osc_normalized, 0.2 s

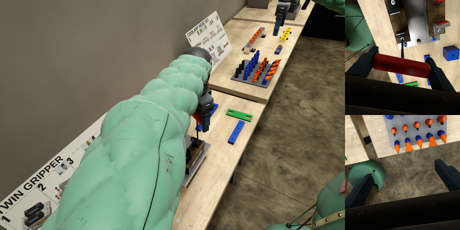R 512 -671 318, 0 0 -100, 0 -100 0, 110. L 600 6 261, 0 0 -100, 89 -46 0, 83. Base. Camera 376 408 738, 45 -56 -70, -83 -54 -11

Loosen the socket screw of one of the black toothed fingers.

[0.002, 0.001, -0.001, 0.000, 0.000, 0.000, -1.00, -0.001, 0.004, 0.005, 0.002, 0.001, 0.392, -0.09, 0.000, 0.000, 0.000]
